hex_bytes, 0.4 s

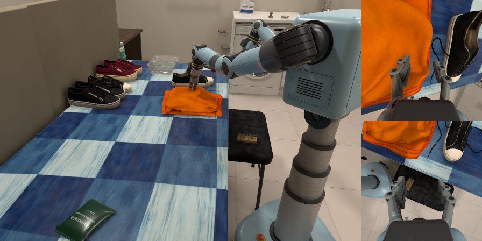R 328 483 1512, -42 90 -10, -27 -2 96, 75. L 71 580 1457, -13 92 37, 7 -36 93, 55. Camera 1391, 0 49 87, 100 -1 0

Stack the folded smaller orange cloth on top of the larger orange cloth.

8008008008008008004847E46B45349046CE7EB789
